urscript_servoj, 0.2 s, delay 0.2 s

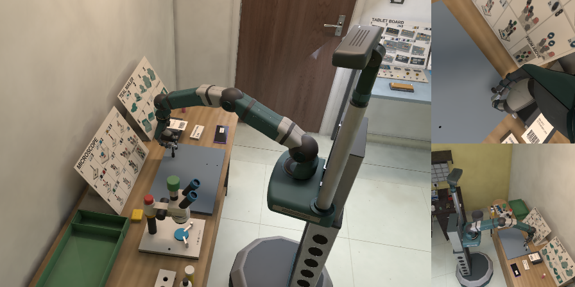R joints 6 62 54 63 -27, 670 -71 107, -56 -21 -80, 75 28 -60, 23, tips 15 26 125, 24 64 126, 7 65 125. Torso joints 660. Base. Camera 42 1157 1321, 23 -71 -66, -94 -34 4
servoj([0.1125, 1.0877, 0.9490, 1.1054, -0.4754])
rq_move(194)
set_thumb([0.015, 0.026, 0.125])
set_index([0.024, 0.064, 0.126])
set_middle([0.007, 0.065, 0.125])
set_torso([0.660])
set_base([0.000, 0.000, 0.0000])

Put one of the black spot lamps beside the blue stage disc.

servoj([0.1028, 1.1127, 0.8493, 1.1803, -0.4746])
rq_move(171)
set_thumb([0.015, 0.023, 0.125])
set_index([0.024, 0.070, 0.126])
set_middle([0.007, 0.070, 0.126])
set_base([0.000, 0.000, -0.0006])
